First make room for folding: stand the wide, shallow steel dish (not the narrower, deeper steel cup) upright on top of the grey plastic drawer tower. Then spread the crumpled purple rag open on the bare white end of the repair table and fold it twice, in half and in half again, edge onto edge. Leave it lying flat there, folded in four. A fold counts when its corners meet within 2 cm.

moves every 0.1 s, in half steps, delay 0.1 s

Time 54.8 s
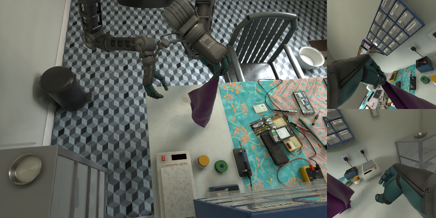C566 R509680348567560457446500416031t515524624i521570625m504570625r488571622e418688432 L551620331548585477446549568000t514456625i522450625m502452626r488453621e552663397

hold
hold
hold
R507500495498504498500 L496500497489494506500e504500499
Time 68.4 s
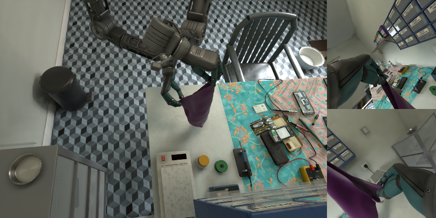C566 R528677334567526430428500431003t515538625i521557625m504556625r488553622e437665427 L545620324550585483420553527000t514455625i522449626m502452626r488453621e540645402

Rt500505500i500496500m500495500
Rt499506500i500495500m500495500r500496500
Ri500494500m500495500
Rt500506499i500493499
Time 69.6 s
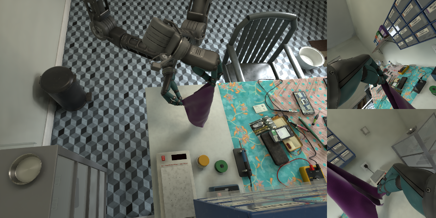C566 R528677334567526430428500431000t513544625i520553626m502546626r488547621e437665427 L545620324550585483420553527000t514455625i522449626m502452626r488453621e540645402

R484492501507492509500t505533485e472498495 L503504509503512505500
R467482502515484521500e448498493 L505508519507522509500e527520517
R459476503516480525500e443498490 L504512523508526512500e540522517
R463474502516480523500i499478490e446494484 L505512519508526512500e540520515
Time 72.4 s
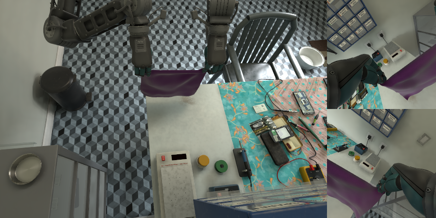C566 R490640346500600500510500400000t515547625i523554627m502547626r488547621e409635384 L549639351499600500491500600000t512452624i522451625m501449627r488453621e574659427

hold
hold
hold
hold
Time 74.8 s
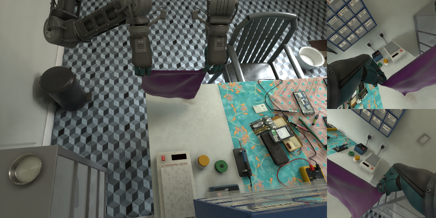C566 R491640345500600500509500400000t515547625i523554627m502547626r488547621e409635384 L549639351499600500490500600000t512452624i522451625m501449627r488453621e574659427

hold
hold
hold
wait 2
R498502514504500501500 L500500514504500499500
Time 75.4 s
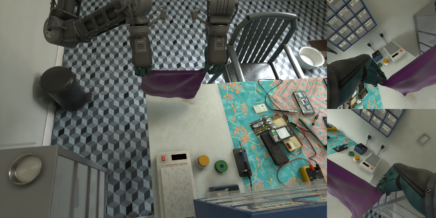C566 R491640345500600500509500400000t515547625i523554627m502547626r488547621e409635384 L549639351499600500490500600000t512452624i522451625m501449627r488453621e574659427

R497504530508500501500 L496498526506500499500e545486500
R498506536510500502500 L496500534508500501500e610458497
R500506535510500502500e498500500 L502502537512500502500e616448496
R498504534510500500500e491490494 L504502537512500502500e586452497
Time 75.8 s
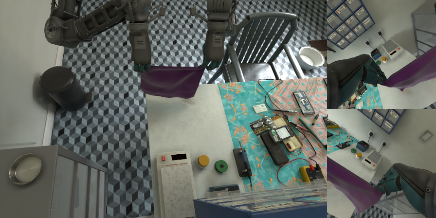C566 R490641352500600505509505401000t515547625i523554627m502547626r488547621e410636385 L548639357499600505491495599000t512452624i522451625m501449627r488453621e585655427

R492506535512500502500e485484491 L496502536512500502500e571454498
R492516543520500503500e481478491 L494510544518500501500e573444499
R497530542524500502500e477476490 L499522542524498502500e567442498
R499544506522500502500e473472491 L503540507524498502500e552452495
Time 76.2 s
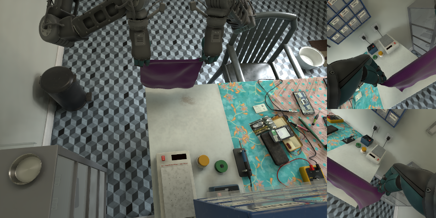C566 R489643361498599517509517402000t515547625i523554627m502547626r488547621e407633383 L547641366499599516491484598000t512452624i522451625m501449628r488453621e602644426

R500558467520500501500e477472490 L504556466520500503500e532460489
R502564440516500501500e489486496 L505564438516500503500e526458480
R506568430512500500500e502502500 L508570430512500502500m504513493e512470476
R508570432508500499500 L512570431508500501500
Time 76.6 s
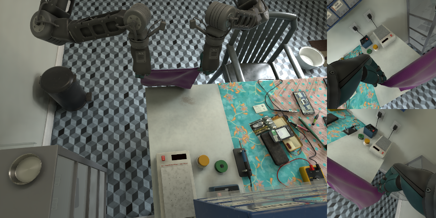C566 R489656354497595530509530405000t515547625i523554627m502547626r488547621e403628381 L547653359497595530491470595000t512452624i522451625m501449628r488453621e610635424

R505568436504500501500 L509570437506500501500
R502566440504500501500 L505570438
R504566440 L507568436502498500500
R505566438502500498500 L509568437502500498500
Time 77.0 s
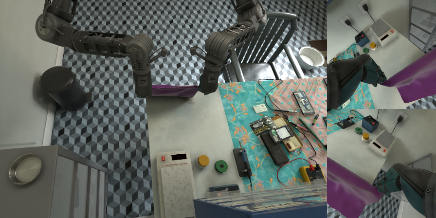C566 R491670341496594535509535407000t515547625i523554627m502547626r488547621e406630381 L549668346496594535491465593000t512451623i522451625m501449628r488453621e607636419

R505564438502500500500 L509568437502500498500
R503564438502500500500 L507568436504500501500
R503562436502500500500 L507566434
R505560436502500500500 L507564434502500498500
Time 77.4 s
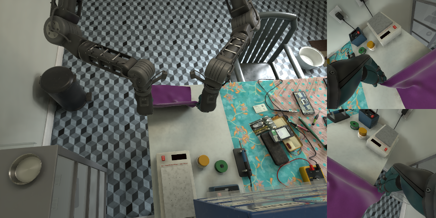C566 R492684328496593538508538408000t515547625i523554627m502547626r488547621e413632381 L550682332496592538491462592000t512451623i522451625m501449628r488453621e600638414

R505558436502500500500 L510562433
R503556434502500500500 L510560433500500500500
R503554434 L510560433500500500500
R503550434500498500500 L510556433500500498500
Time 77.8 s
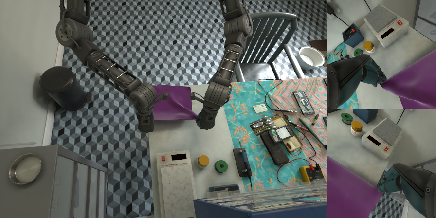C566 R494696315496591540508541409000t515547625i523554627m502547626r488547621e424632378 L551695318495591540491460591000t512451623i522451625m501449628r488453621e590638405

R503544436 L509550437500500498500
R501534445 L509538449
R501526458498500500500 L509528461
R502524466 L508522465
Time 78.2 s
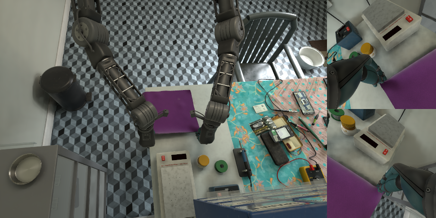C566 R495705303496591541509541409000t515547625i523555627m502547626r488547621e440628376 L552705305495591541491458591000t512451623i522451625m501449628r488453621e576634395

R499516473 L507516473
R496506485 L505508485
hold
hold
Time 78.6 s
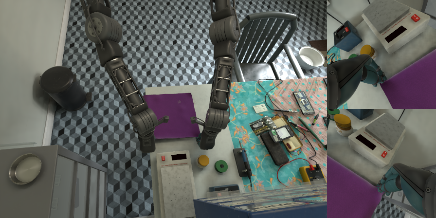C566 R495707298497591541509541409000t515547625i523555627m502547626r488547621e453621375 L553707301495591541491459591000t512451623i522451625m501449628r488453621e568629389

hold
hold
hold
hold
R497492504496500501500e454514496 L503492509496500499500
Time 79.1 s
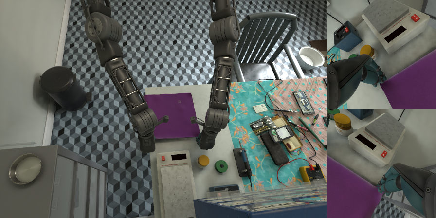C566 R495707299496591541509541409000t515547625i523554627m502547626r488547621e453622375 L553707301495591541491459591000t512451623i522451625m501449628r488453621e568629389

R496480511492500501500 L501480516492500499500
R492478523492500499500 L500476522492500499500
R494476521492500499500 L500476522492500499500
R495474517492500501500 L501476520490500498500e546512528
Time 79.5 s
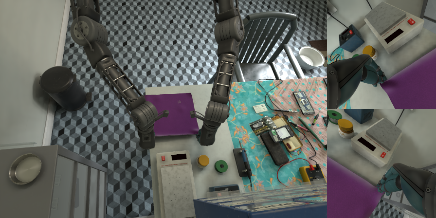C566 R495703301497593536509536407000t515547625i523554627m502547626r488547621e440626375 L552703304496593536491464593000t512451623i522451625m501449628r488453621e576634395

R496470524488500500500 L501472527488500498500e552514538
R495464540480498499500 L499464542480500497500
R490460555474498498500 L496460560474500498500
R490462567470500497500 L496462572470500497500
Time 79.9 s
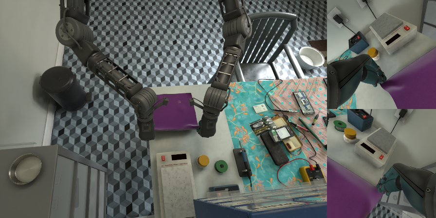C566 R494696307497597523509523403000t515547625i523554627m502547626r488547621e425629376 L552696311497597523491477597000t512452624i522451625m501449628r488453621e588638404

R492470570466500496500 L497470575466500496500
R492480570464500498500 L495480576466500496500
R492492572466500498500 L493490578466500496500
R492502570466500496500e453520536 L494502578464500496500
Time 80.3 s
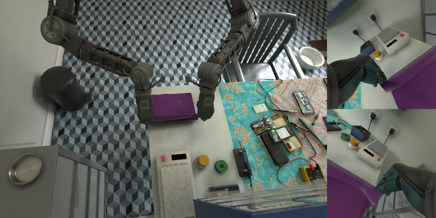C566 R493690321500600498509498400000t515547625i523554627m502547626r488547621e408634383 L550690326500600498490502599000t512452624i522451625m501449628r488453621e602642422

R492512570464500498500 L494512578464502496500
R492520568464500498500 L493522576464502496500
R492528568466498496500 L495530574464500496500e515508586
R493538566466498498500 L493538574466500496500e508508583
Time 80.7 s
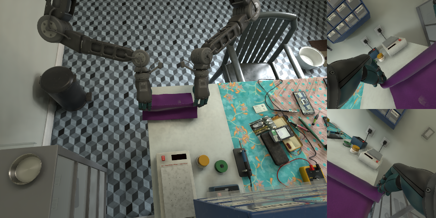C566 R492692335503596472509472404000t515547625i523554627m502546626r488547621e400639392 L549692341503596472491528595000t512452624i522451625m501449628r488453621e609644441

R493544562468500498500 L494544570468500496500
R494548556470500497500 L495548564470500497500
R495546550474500498500e505526531 L494548558472502497500
R495544540480500499500e510520522 L496544546478502496500
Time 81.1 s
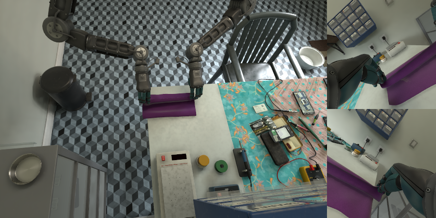C566 R490701348505587451508450414000t515546625i523554627m502546626r488547621e398646401 L548701355505587451491549586000t512452624i522451625m501449628r488453621e609647458

R498536526486500500500 L496536532486500498500
R498520512492500499500 L497524516
L499510504498500500500
R498500500
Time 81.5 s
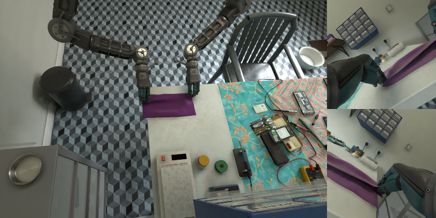C566 R490707352506582443508442419000t515547625i523554627m502546626r488547621e400650405 L547707360505582443492557582000t512452624i522451625m501449628r488453621e606649465

hold
hold
hold
hold
Rt504529486i496478490m502493495 Lt506475488i497517492m504512493r500499500
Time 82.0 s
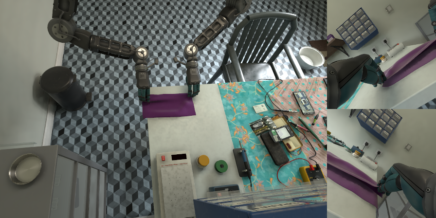C566 R490707352506582443508443418000t515546625i523554627m502546626r488547621e400650405 L547707360505582443492557582000t512452624i522451625m501449628r488453621e606649465

Rt502515493i497488495m501500498r500505501 Lt505487494i498507496m503505495r499493501
Rt501494499i498503499m501512500r499513501 Lt503508499i499492500m501493497r500487501
Rt501486500i499511499m501516500r498519502 Lt503519501i500488500m499488498r500485501
Rt501480500i499513499m501515500r500513500 Lt504522501i499483500m500489497r501491499
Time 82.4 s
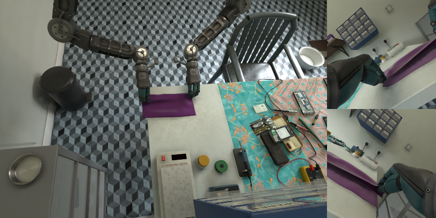C566 R490707352506582443508443418000t515546624i522557627m502551625r487553622e400650405 L547707360506582443492557582000t511453623i521449625m504444627r487446622e606649465

Rt500484500i500509499m501510500 Lt503516501m500493499r500493499
R502500500t499493500i500502499m501504500 Lt501509501i500495500
Lt500508501
Rt500501500i500499500 L497504504t500508501
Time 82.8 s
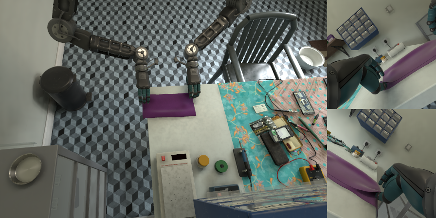C566 R490707352506582443508443418025t515527624i521567625m504566625r487566622e400650405 L548706360506582443492558581020t515469623i521433625m504434625r487435621e606648465

hold
Lt500509502
hold
Lt500509502
Lt500509502
Re497516528 Lt500510502
Re497528554
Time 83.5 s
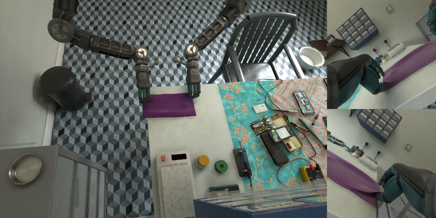C566 R490707352506582443508443418023t515528624i521566625m504566625r487566622e400650405 L548706360506582443492558581021t515470623i521434625m504434625r487434621e606648465

Re497530562 Lt500510502
Re502528561
Re505528562 Lt500511503
Re509526565
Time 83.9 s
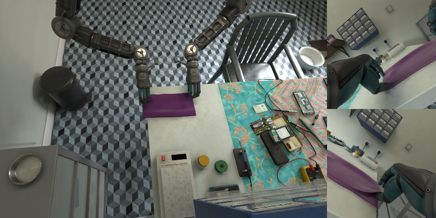C566 R490707352506582443508443418023t515528624i521566625m504566625r487566622e399656418 L548706360506582443492558581022t515471624i521434625m504434625r487434621e606648465

R500502502e513524565 Lt500511502
Re517522564
Re521520565
R499500504e525516567 Lt500512501
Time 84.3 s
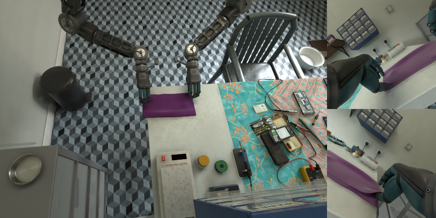C566 R490707352506582443508443418023t515528624i521566625m504566625r487566622e402661432 L548706360506582443492558581022t515471625i521434625m504434625r487434621e606648465

R496494513e516510558 L500504510
R489482529e493500541 L502496523
R484474532500496500500 L503488531t499511501
R481474525500492500500 L503484531
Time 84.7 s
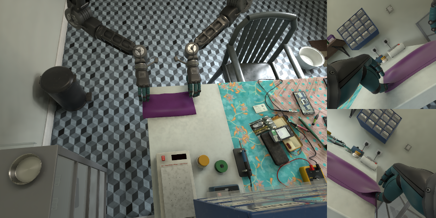C566 R489705355506582443508443418023t515528624i521566625m504566625r487566622e404663444 L548705361506582443492557581026t516475625i521434625m504434625r487434621e607647466

R480480511500484500500 L506480523502504500500t499503500
R482486499500472500500 L514476515504508499500t500493499
R483490491500466500500 L521476508506512499500t500491499
R482490489500464500500 L526474501509518497500t500492499
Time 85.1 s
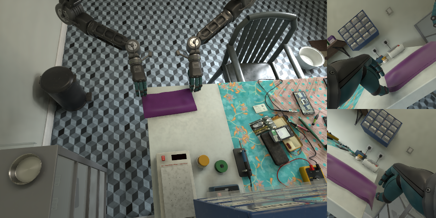C566 R486701358513582444518443420023t515528624i521566625m504566625r487566622e394659443 L550701367504583444495556583031t515480625i521434625m504434625r487434621e612642469

R482490487500464500500 L529474495511520496500
R482490485500464500500 L530474493511520498500
R482492485500464500500 L529474495511522498500
R482496487500464500500 L529474495511522498500
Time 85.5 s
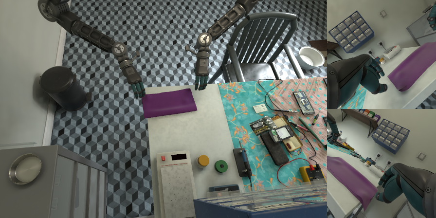C566 R482698355527582450539443428023t515528624i521566625m504566625r487566622e381650437 L555696367499587450508550586024t515473624i521434625m504434625r487434621e622630466

R484498487500464498500 L532474493511520498500
R484500487500464498500 L532474493511520496500
R486504485498464498500 L530474493511522496500
R486506485497464493500 L530474493511522498500
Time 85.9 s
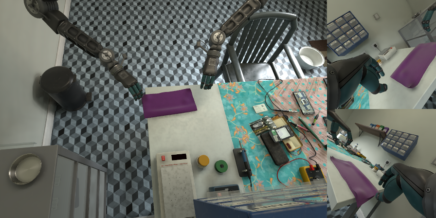C566 R479698353540582459557442441023t515528624i521566625m504566625r487566622e374642431 L561690366493590458523542587024t515473624i521434625m504434625r487434621e630615462

R488510490497464491500 L529474495513520498500
R487516492497466491500 L529476497513520496500
R488514490497466491500 L527476495511520496500
R490514488497468493500e531522485 L528476493511520498500
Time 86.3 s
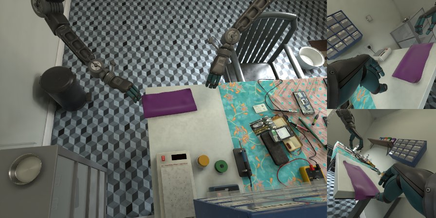C566 R477700351554578469567438459023t515528624i521566625m504566625r487566622e378648436 L567685366490594468539534586024t515473624i521434625m504434625r487434621e634602459

R492512488497472493500e528516479 L523478494509518497500
R495512493499478494500 L519484497506512499500
R495508495499482496500 L513488498506510499500
R495508495498484498500 L511490498504508499500
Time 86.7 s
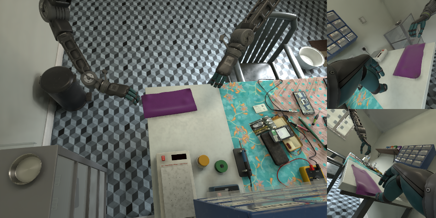C566 R476703349563575480570434475023t515528624i521566625m504566625r487566622e384651432 L572681365488596475550528582024t515473624i521434625m504434625r487434621e635594458

R497508495498486498500 L513490496504508499500
R497508495499486496500 L515490496504510499500
R497508493499484496500 L515486496504510499500
R495510491499480496500 L515486496506510499500
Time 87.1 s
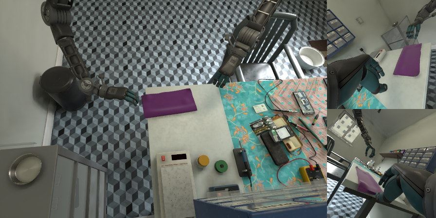C566 R475704348567573486571431484023t515528624i521566625m504566625r487566622e387652427 L575679364487597479556524579024t515473624i521434625m504434625r487434621e636592458

R495510493499480496500 L513486496506512499500
R497506495498488498500 L509490497504510499500
L502496500
hold
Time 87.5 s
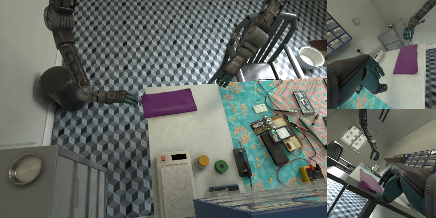C566 R474706347571571494570429494023t515528624i521566625m504566625r487566622e391653421 L577676364487598484562521575024t515473624i521434625m504434625r487434621e636590458

hold
R507516497501486496500t500495500i500504500m500504500r500505499
R514532498500474490500t500484500i500516500m500516500r500517499
R523532496500472488500t500484500i500516500m500516500r500516500
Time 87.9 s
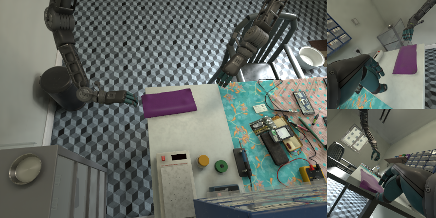C566 R474708347571570497570429497025t515527624i521567625m504567625r487567622e393653419 L577676364487598484562521575024t515473624i521434625m504434625r487434621e636590458

R524526500500476490500r500511500
R526516502501484494500
R530508503
R536504504
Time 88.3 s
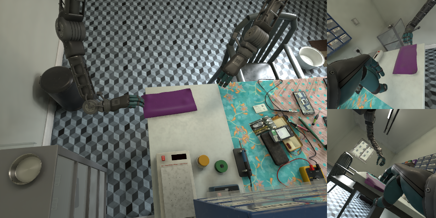C566 R480713347576564510563423508056t515511624i521583625m504583625r487583622e406654407 L577676364487598484562521575024t515473624i521434625m504434625r487434621e636590458

R537502507
R535500506
R532498506
R518492503
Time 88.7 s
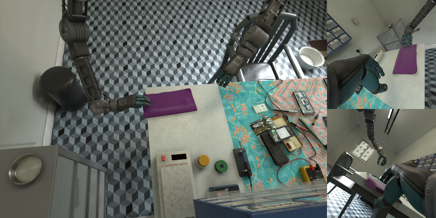C566 R487713349576564510564423508057t515511624i521583625m504583625r487583622e410655407 L577676364487598484562521575024t515473624i521434625m504434625r487434621e636590458

R502486500
hold
R498496500
hold
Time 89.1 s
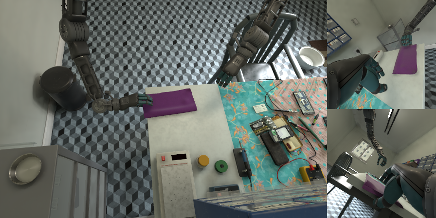C566 R489712349576564510564423508057t515511624i521583625m504583625r487583622e409655408 L577676364487598484562521575024t515473624i521434625m504434625r487434621e636590458

hold
R496500499t500506500i500495500m500495500r500495500
R492500499
R492500499t500506500i500495500m500495500r500495500
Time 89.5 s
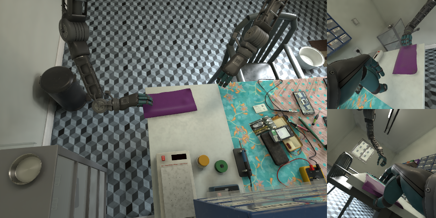C566 R489711349576564510564423508055t515512624i521582625m504582625r487582622e409655408 L577676364487598484562521575024t515473624i521434625m504434625r487434621e636590458

R494500499t500504500i500495500m500495500r500495500
R494500499t500504500i500495500m500495500r500495500
R492500499t500503500i500495500m500495500r500495500
Rt500503500i500496500m500495500r500495500
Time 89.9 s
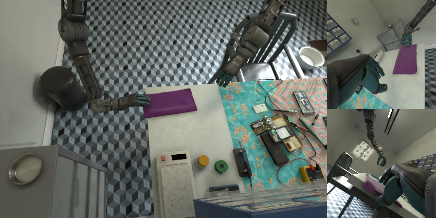C566 R488711349576564510564423508041t515519624i521575625m504575625r487575622e408655408 L577676364487598484562521575024t515473624i521434625m504434625r487434621e636590458

Rt500503500i500496500m500495500r500495500
Rt500504500i500496500m500495500r500495500
Rt500504500i500496500m500495500r500495500
Rt500504500i500496500m500495500r500495500
